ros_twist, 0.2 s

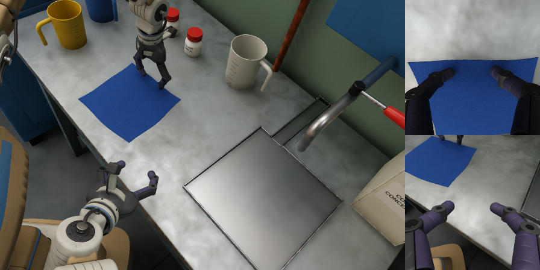R 312 191 869, 20 81 -55, 97 -24 -1, 51, tips 0 -34 146, 0 34 147. L 302 503 820, 0 0 -100, 80 -60 0, 51, tips 0 34 146, 0 -34 146. Camera 402 -98 1490, 7 54 -84, 99 5 12

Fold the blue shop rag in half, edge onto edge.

right_twist: {linear: {x: 0.000, y: 0.000, z: 0.000}, angular: {x: 0.00, y: 0.00, z: 0.00}}
right_gripper: {position: 0.052}
right_thumb: {thumb_x: 0.000, thumb_y: 0.000, thumb_z: 0.000}
right_index: {index_x: 0.000, index_y: 0.000, index_z: 0.000}
left_twist: {linear: {x: 0.002, y: 0.001, z: -0.009}, angular: {x: 0.00, y: 0.00, z: 0.00}}
left_gripper: {position: 0.051}
left_thumb: {thumb_x: 0.000, thumb_y: 0.000, thumb_z: 0.000}
left_index: {index_x: 0.000, index_y: 0.000, index_z: 0.000}
